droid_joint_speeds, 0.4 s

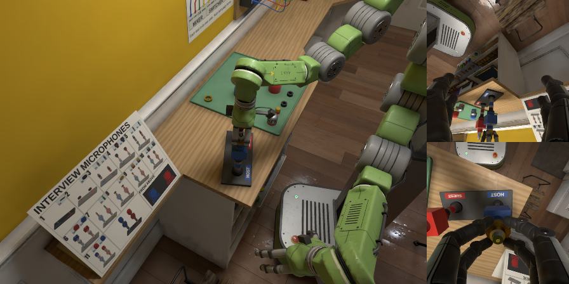R joints -43 31 16 63 126 141 74, 473 170 204, 0 0 -100, -8 100 0, 12, tips 19 -13 146, 18 15 146, -18 15 146, -18 -16 146. L joints 69 -7 58 51 133 163 -102, 304 503 181, 26 -43 -87, 85 52 0, 126, tips 18 74 147, 18 -74 147, -18 -74 147, -18 74 147. Torso joints 834. Base. Camera 435 830 946, 12 -64 -76, -98 -20 0

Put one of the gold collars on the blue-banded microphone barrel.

[0.00, 0.00, 0.00, 0.00, 0.00, 0.00, 0.00, 0.79, -0.002, -0.031, 0.001, 0.000, 0.028, 0.002, 0.000, 0.027, 0.001, 0.000, -0.028, 0.002, 0.00, 0.00, 0.00, 0.00, 0.00, 0.00, 0.00, 0.00, 0.000, 0.000, 0.000, 0.000, 0.000, 0.000, 0.000, 0.000, 0.000, 0.000, 0.000, 0.000, 0.000, 0.000, 0.000, 0.000]
